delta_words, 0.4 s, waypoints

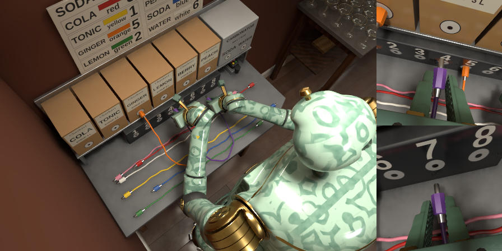R 127 1156 674, -39 77 51, 79 0 61, 18. L -21 1017 539, -39 77 51, 79 0 61, 18. Base. Camera 1212, 2 90 43, 100 -2 0

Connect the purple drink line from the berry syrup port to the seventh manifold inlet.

R left 2 up 1 away 6 tipaway 0 close 18 L near 1 tipaway 0 close 18 B500500500
